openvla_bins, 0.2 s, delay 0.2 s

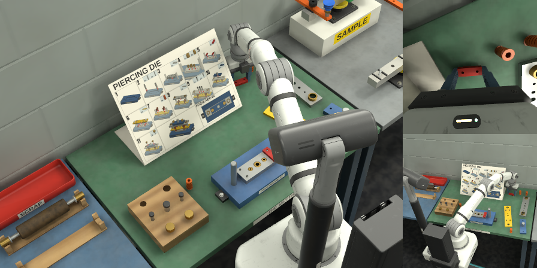R 143 -198 2180, 5 64 76, 91 -34 23, 56. Base. Camera 1556, -5 -65 -76

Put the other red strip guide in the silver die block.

129 120 117 128 126 125 108 128 128 128
